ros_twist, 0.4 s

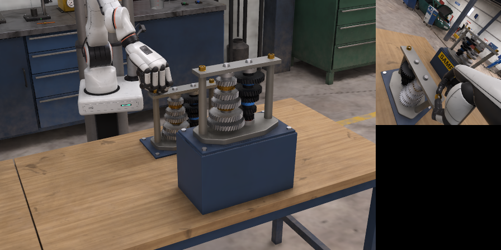R 647 209 1021, 0 1 -100, 70 72 0, 3, tips 21 48 155, 28 81 157, 9 64 101, -14 58 91, -30 57 82. Base. Camera 2315 79 1676, -90 13 -43, 16 99 -2

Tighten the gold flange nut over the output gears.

twist: {linear: {x: 0.000, y: 0.000, z: 0.000}, angular: {x: 0.00, y: 0.00, z: 0.00}}
gripper: {position: 0.009}
thumb: {thumb_x: 0.003, thumb_y: -0.023, thumb_z: 0.005}
index: {index_x: -0.004, index_y: 0.022, index_z: 0.005}
middle: {middle_x: 0.000, middle_y: 0.000, middle_z: 0.000}
ring: {ring_x: 0.000, ring_y: 0.000, ring_z: 0.000}
little: {little_x: 0.000, little_y: 0.000, little_z: 0.000}
cmd_vel: {linear: {x: 0.000, y: 0.000}, angular: {z: 0.000}}
